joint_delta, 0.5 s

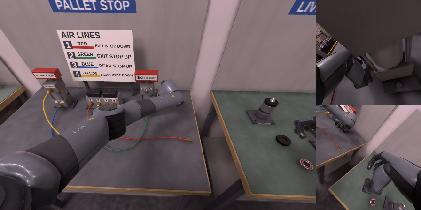R joints 6 39 28 138 66 -109 0, 431 -345 270, 0 1 -100, 90 44 1, 15, tips 17 24 108, 26 68 109, 6 44 75, -13 40 67. L joints 64 16 -69 42 48 -106 157, 656 212 22, 10 9 -99, 46 -89 -3, 0, tips 17 -35 107, 25 -56 109, 6 -45 65, -13 -42 58. Torso joints 708. Base. Head 14 44. Camera 129 20 617, 70 17 -69, 24 -97 0

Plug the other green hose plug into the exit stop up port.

R500500500500500500500501t500500500i500500500m500500500r500500500 L502496499496501500499513t500509501i501488500m500501511r500502509 B500500500 E499500
